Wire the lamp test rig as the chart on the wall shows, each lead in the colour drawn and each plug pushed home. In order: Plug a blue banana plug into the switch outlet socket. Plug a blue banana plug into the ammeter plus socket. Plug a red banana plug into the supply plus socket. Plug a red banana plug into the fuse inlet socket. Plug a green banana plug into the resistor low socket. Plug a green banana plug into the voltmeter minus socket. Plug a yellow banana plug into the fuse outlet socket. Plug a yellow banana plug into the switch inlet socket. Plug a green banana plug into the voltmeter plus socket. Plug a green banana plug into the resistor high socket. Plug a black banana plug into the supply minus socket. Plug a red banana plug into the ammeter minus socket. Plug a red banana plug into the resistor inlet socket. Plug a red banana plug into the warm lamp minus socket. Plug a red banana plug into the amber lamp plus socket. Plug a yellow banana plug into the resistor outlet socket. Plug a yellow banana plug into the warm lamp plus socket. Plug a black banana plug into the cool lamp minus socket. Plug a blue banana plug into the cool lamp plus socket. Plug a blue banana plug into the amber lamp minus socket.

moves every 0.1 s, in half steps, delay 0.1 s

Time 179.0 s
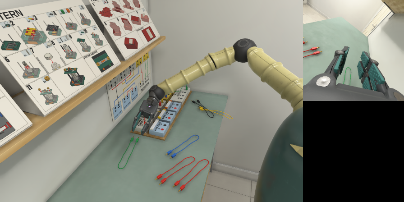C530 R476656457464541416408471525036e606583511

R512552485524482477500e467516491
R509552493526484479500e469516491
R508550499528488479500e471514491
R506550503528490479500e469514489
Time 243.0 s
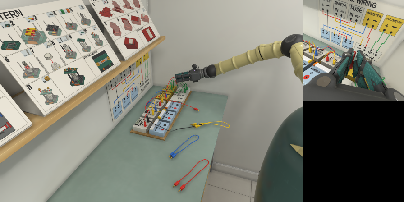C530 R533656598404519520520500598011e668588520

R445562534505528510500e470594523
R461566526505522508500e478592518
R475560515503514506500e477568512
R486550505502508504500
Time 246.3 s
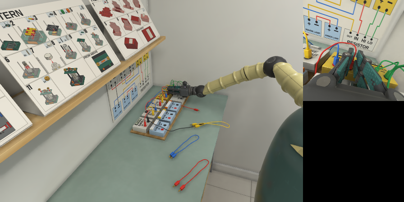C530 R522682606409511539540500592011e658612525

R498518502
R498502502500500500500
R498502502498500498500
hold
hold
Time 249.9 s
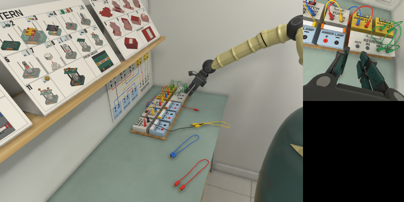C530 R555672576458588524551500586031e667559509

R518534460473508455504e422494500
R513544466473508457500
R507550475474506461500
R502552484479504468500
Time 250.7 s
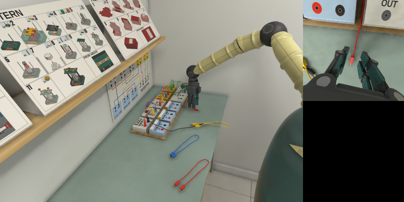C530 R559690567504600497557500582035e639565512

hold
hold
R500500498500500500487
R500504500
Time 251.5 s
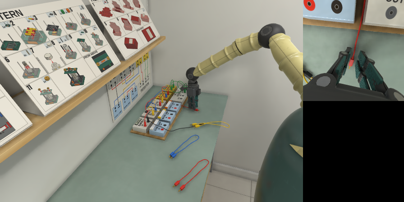C530 R559693567504600497557500582022e638567513

R498508500
R498508500
R500508498
R502508498
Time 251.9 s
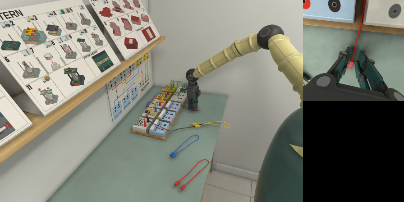C530 R559696567504600497557500582022e637569513

R502510498
R500510498
R500500500
hold
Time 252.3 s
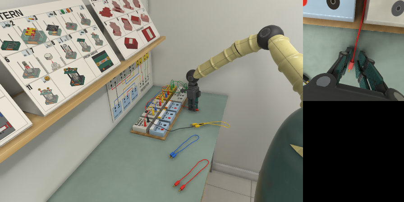C530 R559697567504600497557500582022e637569514

hold
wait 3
R498500498500500500490
R498500498500500500490
R498500498500500500478
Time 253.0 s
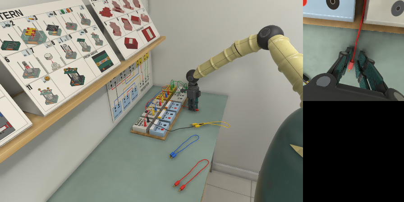C530 R559697567504600497557500582023e637569514

hold
hold
hold
R500482500
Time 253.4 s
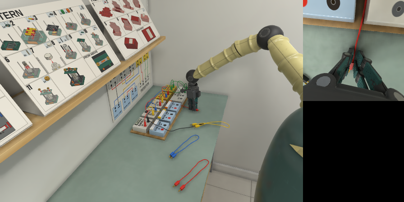C530 R559697567504600497557500582011e637569514

R500462498
R498444500502500504500
R496432504507500509500
R497426508512500519500
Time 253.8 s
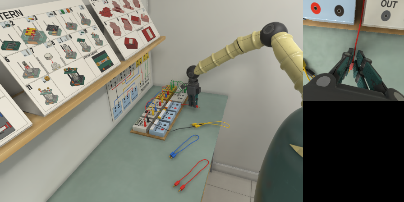C530 R559686567501600500557500582011e642563511

R497422512519500526500e568450477
R496424519524500536500e580452475
R491426525528500541500e588464477
R487434534531500545500e582476481
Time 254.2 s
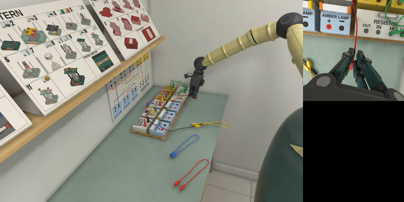C530 R558671571480597514557500582011e654555508

R486446538531498545500e567484485
R482460540531498547500
R482472542531500545500
R484482538528500541500
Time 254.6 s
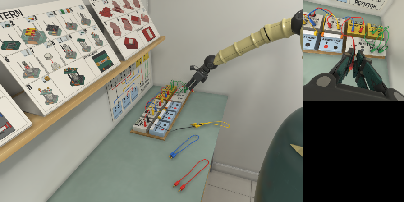C530 R554661580449579535556500583011e668551504

R485488532526498537500e419450472
R485492534526498537500e405464480
R488496541528500541500e420500502
R490510543531500545500e451540527
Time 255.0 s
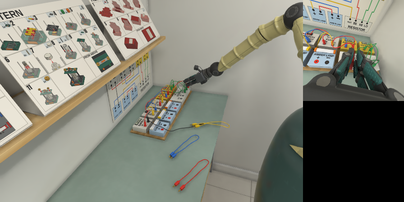C530 R551658587429552547555500584011e657544500

R492524543531500545500
R492536537528502541500
R491548529524502534500
R492554521517500526500
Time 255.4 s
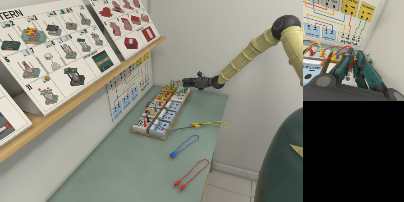C530 R549663596418518554555500583011e651558509

R495558511510500515500
R498554504505500508500
R500542500
R500526498
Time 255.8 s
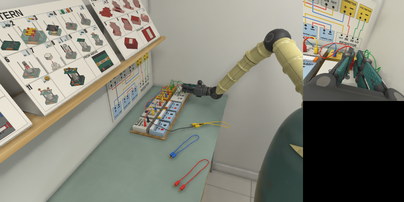C530 R548675598416505555555501584011e649574517

R500510498
hold
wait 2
R498498500502500500500
R498500500
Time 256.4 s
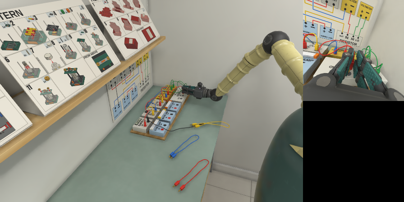C530 R548678598417505555555501584011e648577518

R500502498
R500502498e494500501
R500502498e492500501
R498502500
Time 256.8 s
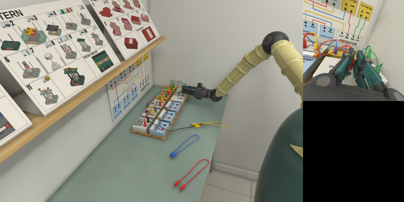C530 R548678598416505555555500584011e647577518

R500504500
hold
R500502498
R500506498
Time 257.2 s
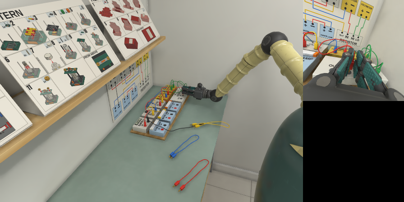C530 R548679598417505555555500584011e647578518

R500510500
R500512500
R500514500
R500514500
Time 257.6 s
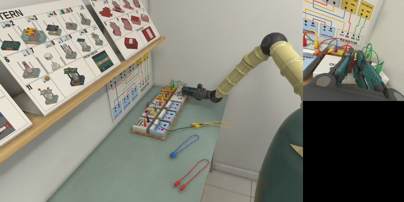C530 R548681598416505555555500584011e646580519

R500512500
R500514500
R498514502
R498512502
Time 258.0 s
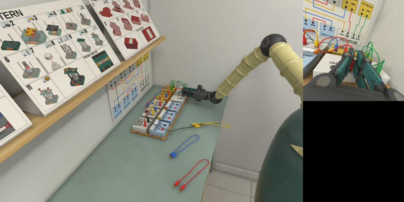C530 R548682598416504555555500584011e646581519

R500500500500500500500
hold
hold
R498500500
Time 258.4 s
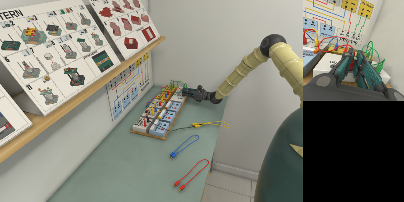C530 R548682598416504555555500584011e646581519

hold
hold
R498500502500500498515
R498500502500500498511
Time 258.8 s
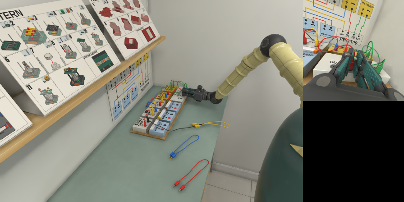C530 R548682598416504555555500584011e646581519

R498500500
hold
hold
R504498496
R507496493
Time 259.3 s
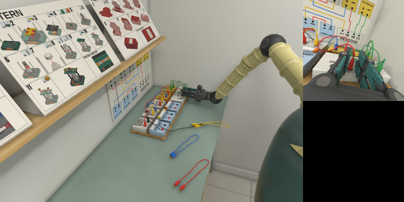C530 R548683598416505555555500584022e646581519

R519490486
R530484479498500500500
R543476471495500494500
R549466465493500489508e542436475
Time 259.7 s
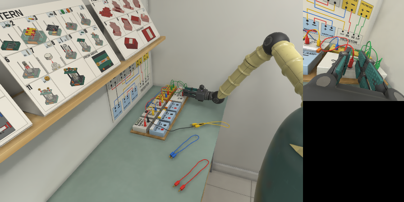C530 R552681596417505555555500583022e650578518

R543446467490500483500e536412462
R530430477485500475513e527394449
R519426486483498474500e516394444
R511432491481500474500e510410447
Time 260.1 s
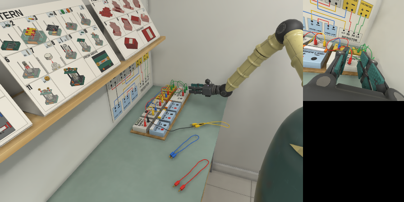C530 R562670589418520554555500583036e658560510

R506452497486500477500e506436459
R502470500490500485500
R498488500495500492500
hold
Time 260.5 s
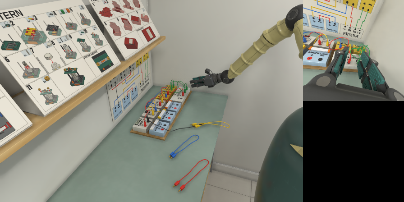C530 R563659588423538551555500583036e660545501

R500498500
R500498500
hold
R498500496
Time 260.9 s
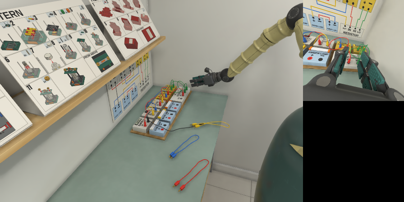C530 R564659588423539551555500583036e660545501

R493500493500498498500
R487498489502494498500
R482498484504492498500
R478500478504490498500
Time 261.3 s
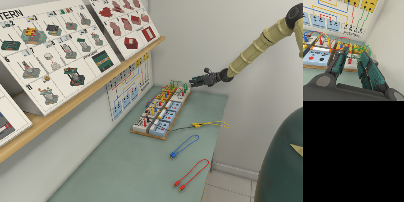C530 R562659587422539549553499585036e660545501

R471502471504486498500
R466502463506484497500
R461502458506482495500
R455500452506478495500
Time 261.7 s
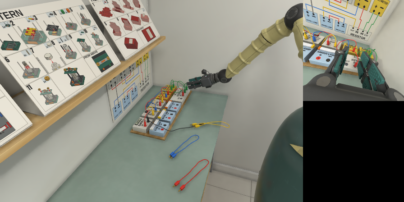C530 R556659581419539543545495589036e658545501

R452500445508476495500
R451502439510474495500
R448504431510470495500
R446506425510468495500
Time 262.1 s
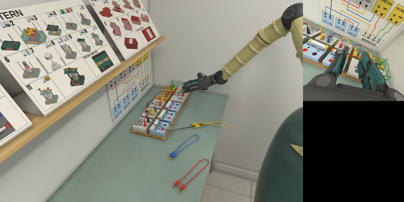C530 R546660569414540530528488595036e655545501

R447506419510466495500e478502500
R448508411512464495500e480504502
R450508405512462495500e476502501
R451510399514458495500e472502501
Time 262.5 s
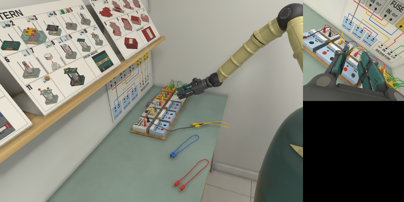C530 R533662549410542509499478598036e648545501

R452510392514456497500e472502501
R458512388514456497500e470502499
R466514385514454497500e468502497
R471516380516450496500e468502497
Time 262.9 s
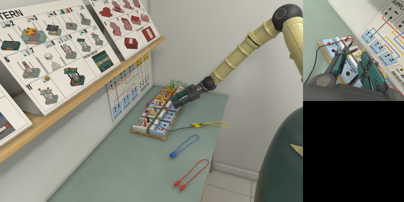C530 R523664525412546484468468589036e642545501

R475516380516450496500e466504498
R483516379516448496500e466502498
R491518378516446498500e464504498
R497520380516446498500e463504496
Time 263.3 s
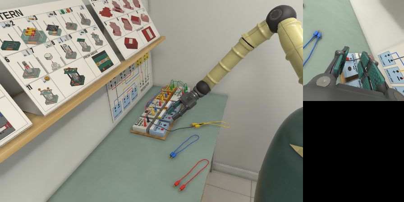C530 R519668499425551459437459566036e635546501

R504522381516446498500e461504496
R510522384518444500500e461504496
R517522390518444502500e463506496
R523522397518444502500e463506494
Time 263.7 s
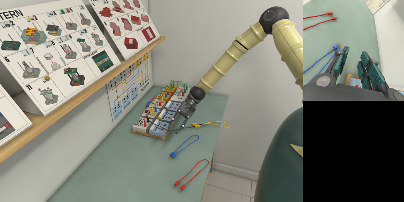C530 R520672476443557441418453534036e629547500

R528522403518442502500e461506494
R529522410518442502500e461506494
R532524418519444504500e461508494
R532524426519444506500e463508494
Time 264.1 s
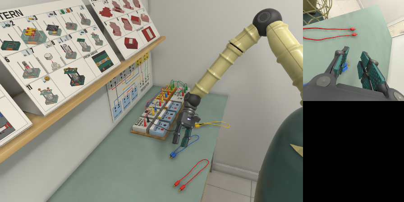C530 R525677454469566431414450490036e622548499

R533522434519444506500e463508492
R532522440519446506500e465508492
R529522447517446508500e465510494
R525520455517448510500e465510494
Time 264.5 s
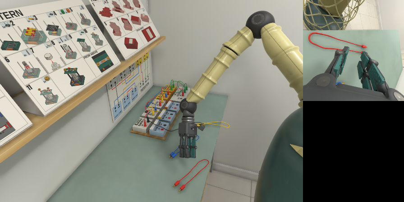C530 R534683438497576435433450445036e612551497

R522520461519450510500e467508491
R519520466517450512500e469510491
R513518470517450512500e469510491
R509514475517454512500e471508493
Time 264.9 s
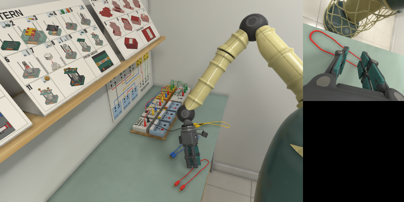C530 R538687431512583446460454421036e607552496

R506514477516456514500e471508491
R500512478516456514500e473508493
R496510480516460514500e475510493
R492508483514462515500e475508493
